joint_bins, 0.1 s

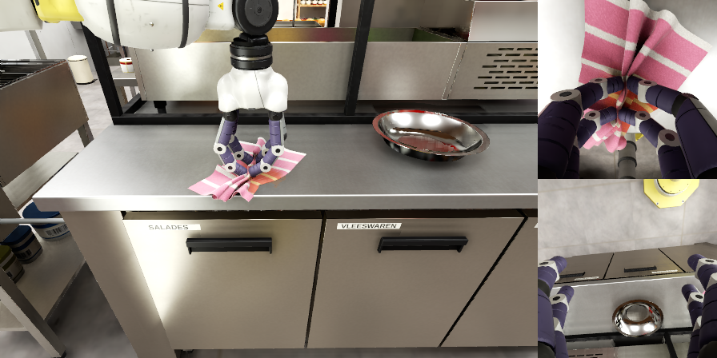R joints 156 33 -124 81 -41 107 118, 591 -352 1256, 0 0 -100, -19 98 0, 202, tips 29 -117 235, 29 116 235, -29 116 235, -29 -116 235. L joints 126 27 -117 87 -59 83 -24, 749 215 924, 2 0 -100, 26 -97 1, 0, tips 29 9 234, 29 -16 234, -29 -30 231, -29 -4 228. Torso joints 420. Camera 164 23 1302, 79 22 -57, 26 -97 0

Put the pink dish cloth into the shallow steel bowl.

128 128 128 128 128 128 128 255 128 128 128 128 128 128 128 128 128 128 128 128 127 129 128 125 127 129 125 0 128 128 128 128 128 128 128 128 128 128 128 128 128
